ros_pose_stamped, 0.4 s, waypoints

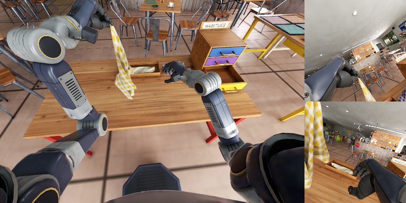R 544 -122 262, 39 42 -82, 90 0 43, 40, tips 15 20 124, 21 74 125, 4 74 126, -13 75 121, -28 77 109. L 568 100 496, 68 -39 -62, -63 11 -76, 0, tips 13 -49 123, 22 -51 126, 2 -50 126, -13 -47 122, -28 -49 109. Base. Head -6 54. Camera 106 -8 661, 58 -6 -81, -10 -100 0
right_pose: {position: {x: 0.5438, y: -0.1217, z: 0.2617}, orientation: {x: 0.641, y: 0.706, z: 0.301, w: 0.001}}
right_gripper: {position: 0.0396}
right_thumb: {thumb_x: 0.0149, thumb_y: 0.0197, thumb_z: 0.1245}
right_index: {index_x: 0.0211, index_y: 0.0742, index_z: 0.1251}
right_middle: {middle_x: 0.0039, middle_y: 0.0743, middle_z: 0.1256}
right_ring: {ring_x: -0.0127, ring_y: 0.0749, ring_z: 0.1215}
right_little: {little_x: -0.0277, little_y: 0.0766, little_z: 0.1092}
left_pose: {position: {x: 0.5676, y: 0.1001, z: 0.4956}, orientation: {x: -0.534, y: 0.725, z: -0.397, w: 0.177}}
left_gripper: {position: 0.0000}
left_thumb: {thumb_x: 0.0132, thumb_y: -0.0490, thumb_z: 0.1231}
left_index: {index_x: 0.0224, index_y: -0.0513, index_z: 0.1260}
left_middle: {middle_x: 0.0022, middle_y: -0.0505, middle_z: 0.1261}
left_ring: {ring_x: -0.0127, ring_y: -0.0466, ring_z: 0.1217}
left_little: {little_x: -0.0280, little_y: -0.0490, little_z: 0.1094}
base: {forward: 0.0000, left: 0.0000, turn_left: 0.000}
head: {pan: -0.098, tilt: 0.949}

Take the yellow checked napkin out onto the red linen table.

right_pose: {position: {x: 0.5326, y: -0.0954, z: 0.2563}, orientation: {x: 0.650, y: 0.659, z: 0.364, w: -0.104}}
right_gripper: {position: 0.0395}
right_thumb: {thumb_x: 0.0151, thumb_y: 0.0199, thumb_z: 0.1243}
right_index: {index_x: 0.0210, index_y: 0.0737, index_z: 0.1250}
right_middle: {middle_x: 0.0039, middle_y: 0.0727, middle_z: 0.1256}
right_ring: {ring_x: -0.0127, ring_y: 0.0739, ring_z: 0.1215}
right_little: {little_x: -0.0278, little_y: 0.0759, little_z: 0.1091}
left_thumb: {thumb_x: 0.0189, thumb_y: -0.0757, thumb_z: 0.1087}
left_index: {index_x: 0.0195, index_y: -0.0322, index_z: 0.1172}
left_middle: {middle_x: 0.0048, middle_y: -0.0402, middle_z: 0.1209}
left_ring: {ring_x: -0.0127, ring_y: -0.0471, ring_z: 0.1216}
left_little: {little_x: -0.0278, little_y: -0.0495, little_z: 0.1093}
base: {forward: 0.0000, left: 0.0001, turn_left: 0.000}
